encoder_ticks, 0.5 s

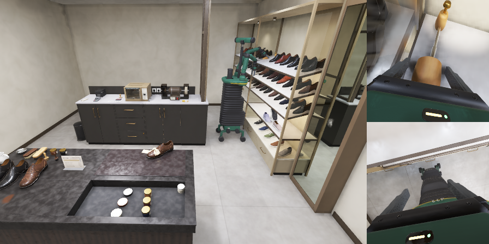R joints -14 0 27 114 0 66 42, 312 24 1381, 0 0 -100, 0 -100 0, 110. L joints 24 14 15 61 2 56 -8, 646 296 1671, 76 4 -64, 6 -100 0, 101. Torso joints 927. Base. Camera -992 -3576 2045, -1 91 -43, 100 1 0
1884,2050,2356,3346,2047,2797,2520,110,2318,2202,2221,2740,2076,2690,1959,101,927,0,0,2048

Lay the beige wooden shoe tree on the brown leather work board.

1884,2050,2356,3346,2047,2797,2521,110,2320,2203,2221,2746,2079,2679,1956,61,927,0,0,2048
